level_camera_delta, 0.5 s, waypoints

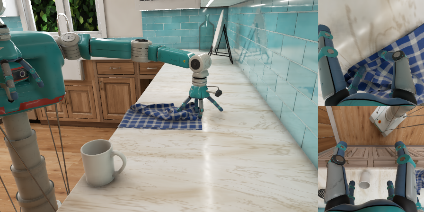R -403 168 601, 0 100 0, 81 0 58, 126, tips 0 -73 123, 72 0 123, 0 72 123, -72 0 123. L 153 387 907, 0 100 0, 5 0 -100, 44, tips 0 30 123, 96 0 108, 0 -27 122, -95 0 110. Camera 401, -1 36 93, 100 3 0

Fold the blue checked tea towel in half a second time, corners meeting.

R500500500 L502502506500507500534t500514500i499500501m500478501r498500498
